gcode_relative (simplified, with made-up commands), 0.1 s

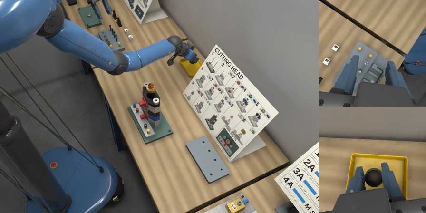R 641 -560 70, 55 -33 -77, -51 -86 0, 32. L 622 -83 235, -16 -39 -91, -93 38 -1, 50. Base. Camera -486 -769 1105, 58 20 -79, 33 -94 0

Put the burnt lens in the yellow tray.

T1 G91 G1 X0.1 Y-0.3 Z-10.1 A0.0 B0.0 C0.0 S0.2
